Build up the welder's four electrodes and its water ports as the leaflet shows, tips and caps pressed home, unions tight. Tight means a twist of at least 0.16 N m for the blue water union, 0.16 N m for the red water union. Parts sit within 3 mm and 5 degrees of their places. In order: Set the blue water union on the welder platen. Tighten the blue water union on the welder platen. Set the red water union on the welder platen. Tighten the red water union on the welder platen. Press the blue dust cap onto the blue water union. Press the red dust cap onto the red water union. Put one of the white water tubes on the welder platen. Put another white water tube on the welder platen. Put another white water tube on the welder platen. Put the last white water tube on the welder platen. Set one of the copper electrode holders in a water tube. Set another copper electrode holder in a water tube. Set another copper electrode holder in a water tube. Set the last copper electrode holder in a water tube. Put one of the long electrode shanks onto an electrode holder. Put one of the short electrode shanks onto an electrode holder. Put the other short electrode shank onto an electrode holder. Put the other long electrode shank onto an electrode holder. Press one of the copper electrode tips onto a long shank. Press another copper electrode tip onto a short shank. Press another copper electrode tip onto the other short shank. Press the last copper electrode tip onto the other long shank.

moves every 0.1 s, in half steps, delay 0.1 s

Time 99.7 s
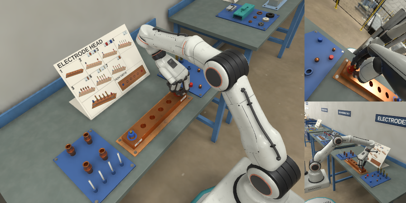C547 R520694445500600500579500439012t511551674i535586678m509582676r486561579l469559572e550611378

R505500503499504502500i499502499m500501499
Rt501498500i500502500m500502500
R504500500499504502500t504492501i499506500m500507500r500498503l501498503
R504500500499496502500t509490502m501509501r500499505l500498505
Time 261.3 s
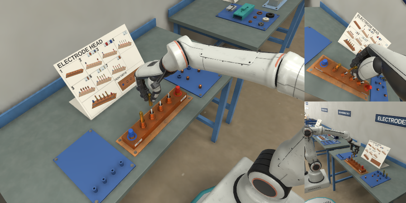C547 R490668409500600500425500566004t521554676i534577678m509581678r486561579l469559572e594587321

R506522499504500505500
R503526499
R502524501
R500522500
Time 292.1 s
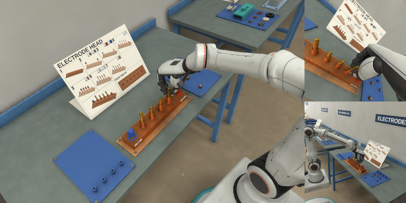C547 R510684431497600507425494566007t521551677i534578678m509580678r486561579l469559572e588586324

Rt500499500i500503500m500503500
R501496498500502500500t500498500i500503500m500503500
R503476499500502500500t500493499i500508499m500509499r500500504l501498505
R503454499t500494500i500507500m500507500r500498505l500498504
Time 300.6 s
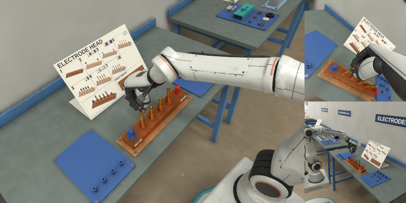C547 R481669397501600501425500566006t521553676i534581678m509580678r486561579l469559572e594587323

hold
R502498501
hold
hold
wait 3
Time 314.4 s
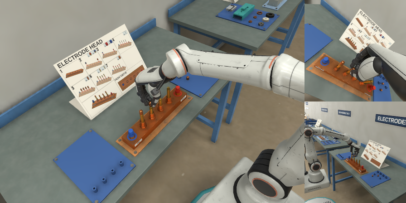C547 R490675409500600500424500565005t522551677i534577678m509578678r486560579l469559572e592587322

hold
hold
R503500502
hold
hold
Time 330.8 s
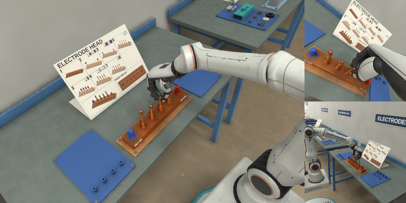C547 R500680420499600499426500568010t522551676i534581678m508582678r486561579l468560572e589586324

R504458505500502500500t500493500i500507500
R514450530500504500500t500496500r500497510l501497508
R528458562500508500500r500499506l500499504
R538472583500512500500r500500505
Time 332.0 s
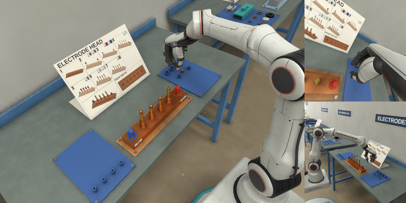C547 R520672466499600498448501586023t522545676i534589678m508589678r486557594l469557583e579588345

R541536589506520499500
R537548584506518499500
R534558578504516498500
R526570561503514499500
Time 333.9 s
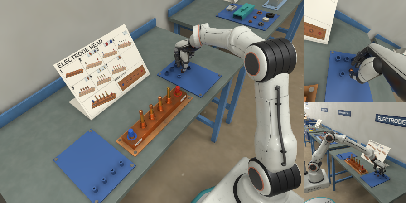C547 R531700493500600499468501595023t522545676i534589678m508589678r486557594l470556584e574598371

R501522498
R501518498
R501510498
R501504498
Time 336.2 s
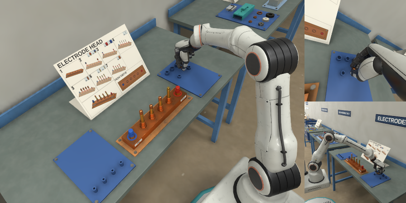C547 R531696492500600500464500593006t521552676i534578678m509581678r486557588l470557579e574597370

R483412447500482500500r500501496l500501497
R478426432498480499500
R473434422498478499500m500496499r499501496l500501497
R469444413497478501500
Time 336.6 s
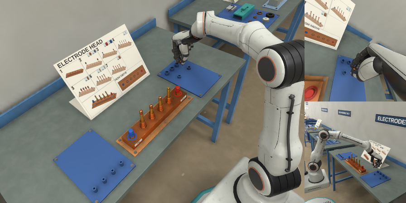C547 R527678480500600501452499588006t521552676i533577678m508581678r486558584l470558576e577592358

R470456411497478501500
R468464407497476501500r500502498l500501498
R467472405497476501500
R467478402497478501500
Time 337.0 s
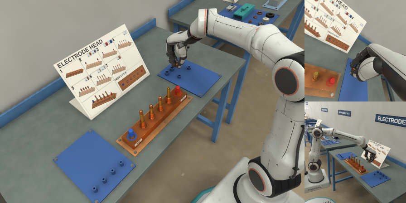C547 R520669461500600501438499578006t521552676i533577678m508580678r486559581l469559573e580588343

R467484402497480501500r499502498
R467490402496482500500
R468498407496484500500
R475508426497488501500
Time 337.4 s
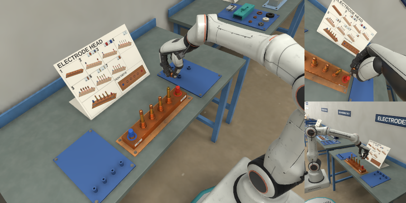C547 R513666440500600501427499569006t521552676i533577678m508580678r485561579l469559572e585586329

R485518456
R492520479
R498510492
hold
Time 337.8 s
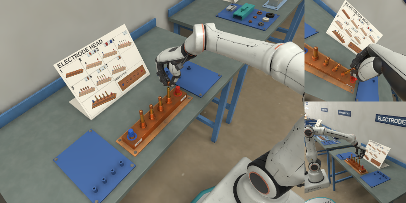C547 R510670431500600501425500566006t521552676i533577678m508580678r485561579l469559572e588586324

hold
hold
hold
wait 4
R501508503497498505500
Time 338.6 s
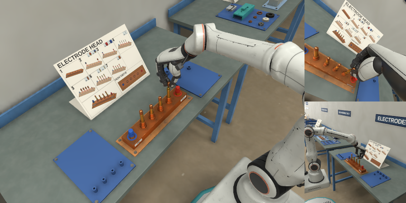C547 R510670431500600500425500566006t521552676i533577678m508580678r485561579l469559572e588586324

R501516503495498511500
R502518504
R502512501
R500510500
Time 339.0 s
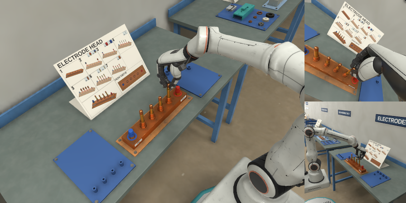C547 R510673431495600498424498565006t521552676i533577678m508580678r485561579l469559572e587586325

R501508498
Rt500505499m500496498
hold
hold
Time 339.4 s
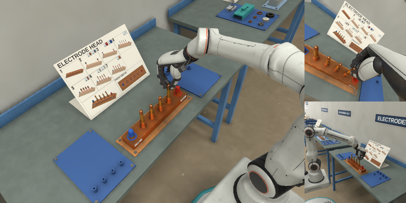C547 R510674431495600498424497565005t521552676i533577678m508580678r485561579l469559572e587586325

R500510500t500512496i499494497m500494497r500499501l501499501
R500516500t501520493i498490496m500491495
R503520499t501522492i498490496m500490495r500500501l501500501
R503524499r500501499
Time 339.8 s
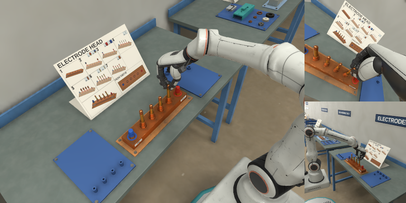C547 R510675432495600499424497565003t521553676i533576677m509579677r485560580l469559573e587586326

R501526498l500501500
R501524498l500500499
R501522498t503521492
R501520498
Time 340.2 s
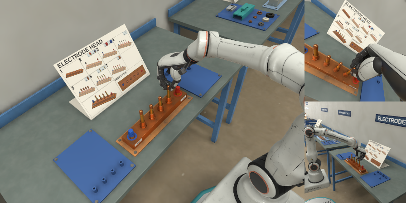C547 R510676432494600499424496565003t521553676i534575677m509579676r486561580l468559572e587586326

R501512498
R501502498
R501496498
R501492498
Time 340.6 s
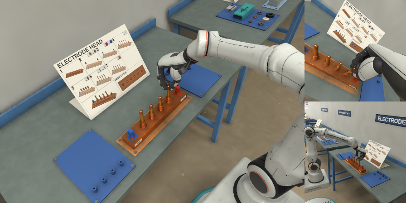C547 R510676432495600499424497565003t522554675i534576677m509580677r486561579l468559572e587586326

hold
hold
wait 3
R501500498500502500500t501510497i499495498m500495498
R501502498500504500500t500499500i500499500m500499500
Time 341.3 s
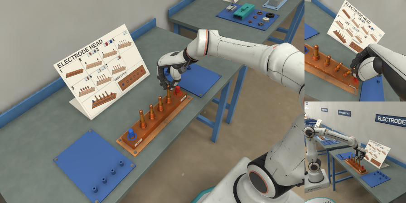C547 R510675431495600498424497565003t522554675i534576677m509580677r486561579l468559572e587586326

R501502498i500501500m500501500
R502500501500502500500t500499500i500502500m500502500
R502500501500504500500t500499500i500503500m500503500
R500496500t500498500i500503500m500503500
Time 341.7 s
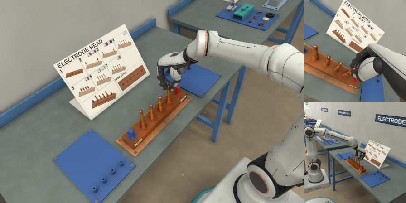C547 R510676431495600498426497567007t522551676i534577678m509581677r486561579l468559572e587586325

R501482498500502500500t500490500i501513500m500510500r500498505l501498504
R501462498t500485500i499519500m500515500
R500444496t500482501i499521501m500518501r500498510l501497508
R499432490499498497500t500488501m500511501r500498507l500499505
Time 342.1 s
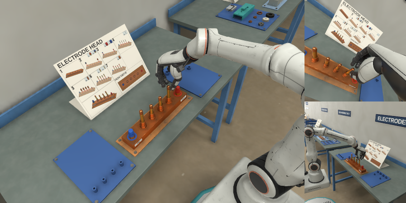C547 R510672431495600498427497568026t522543676i535589678m509591677r486559583l469557575e588586324

R495424474500496496500i500505500r500500505l501499504
R489420453500496496500r500500503l501500502
R484436431500496496500r500500503l501500502
R482462423501496494500l501500503
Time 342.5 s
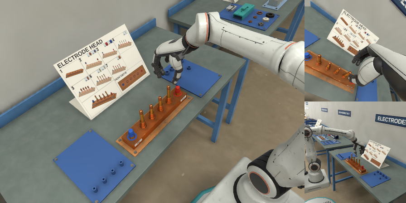C547 R509656426497600499426498567050t522531677i534602678m509602678r486558590l469556581e591587319

R485490437r500499502
R491506457l500500502
R497510479
Rl500500501
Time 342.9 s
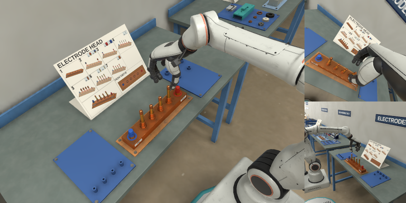C547 R506652413500600501425499566050t522531677i534602678m509602678r486557593l470556584e598589313

hold
hold
hold
hold
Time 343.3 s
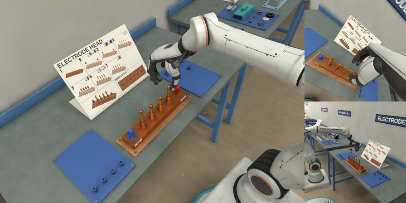C547 R506652412500600500425500566050t522531677i534602678m509602678r486557594l469556585e598589312

hold
hold
hold
hold
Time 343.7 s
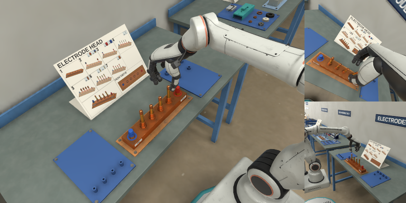C547 R506652412500600500425500566050t522531677i534602678m509602678r486557594l469556585e598589312

hold
hold
hold
hold
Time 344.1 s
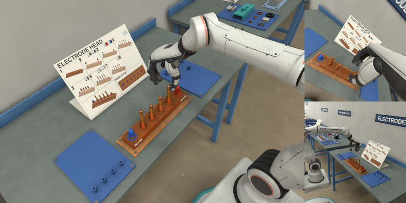C547 R506652412500600500425500566050t522531677i534602678m509602678r486557594l469556585e598589312

done
